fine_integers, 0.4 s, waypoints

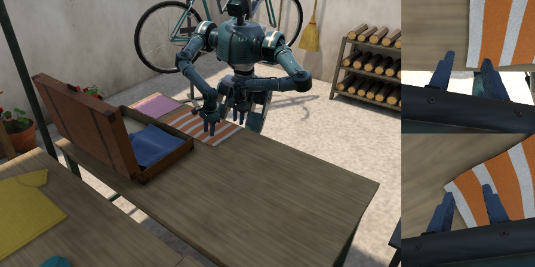R 512 76 72, 6 -1 -100, -38 -93 -1, 41. L 339 158 70, 4 0 -100, -37 -93 -1, 40. Base. Camera 1713 790 1013, -70 -44 -56, -52 85 -2
51225,7560,7167,30797,-5999,960,4120,33935,15778,6970,-30806,5914,-549,3965,0,0,0

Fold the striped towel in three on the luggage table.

50109,11292,4749,31221,-2773,1318,4120,32770,15036,4621,-31259,2674,-751,3964,12,-20,-2
